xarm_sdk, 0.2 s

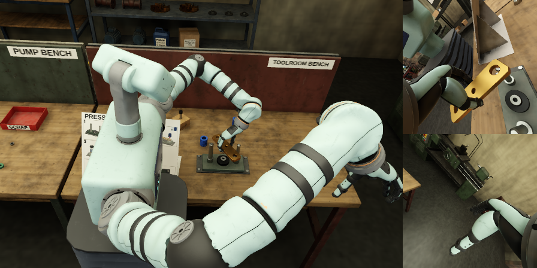R 508 -240 616, 0 0 -100, 100 0 0, 81, tips 13 -10 103, 18 89 104, 3 90 105. L 319 332 176, 1 1 -100, 85 53 2, 38, tips 13 -13 105, 18 -63 105, 4 -64 105. Base. Camera 176 -603 1083, 3 74 -67, 100 0 4
right.set_servo_cartesian([507.8, -240.2, 615.7, 180.0, -0.1, 90.0])
right.set_gripper_position(850)
right.move_thumb(12.6, -10.3, 103.3)
right.move_index(17.8, 89.0, 104.3)
right.move_middle(3.4, 89.6, 105.3)
left.set_servo_cartesian([319.3, 332.3, 176.3, 179.0, -0.2, 121.8])
left.set_gripper_position(399)
left.move_thumb(13.2, -13.3, 104.7)
left.move_index(18.1, -63.5, 105.2)
left.move_middle(3.8, -64.1, 105.4)
base.move(0.0, 0.0, 0.0)

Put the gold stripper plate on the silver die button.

right.set_servo_cartesian([507.3, -240.6, 615.8, 179.9, -0.1, 90.0])
left.set_servo_cartesian([320.2, 338.9, 178.6, 179.1, -0.2, 130.0])
left.set_gripper_position(245)
left.move_thumb(16.1, -47.1, 93.5)
left.move_index(17.1, -40.6, 98.2)
left.move_middle(4.0, -51.9, 102.0)
